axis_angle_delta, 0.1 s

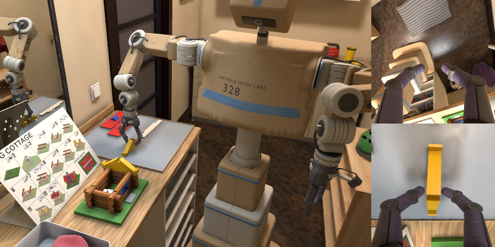R 88 -544 51, 0 0 -100, -12 99 0, 30, tips 0 -24 146, 0 23 146. L 372 289 268, 0 0 -100, 97 -25 0, 29, tips 0 23 146, 0 -22 147. Base. Camera 1085 265 841, -78 -40 -48, -47 88 3

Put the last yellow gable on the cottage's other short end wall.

right position: 0.0 0.0 0.0; rotation: -0.02 1.00 0.02 0.1; gripper: 2.1; thumb: 0.0 0.5 0.0; index: 0.0 -0.4 0.0
left position: 0.0 0.0 0.0; rotation: -0.99 -0.07 -0.13 0.1; gripper: 2.9; thumb: 0.0 0.0 0.0; index: 0.0 0.0 0.0
base: 0.0 0.0 0.0
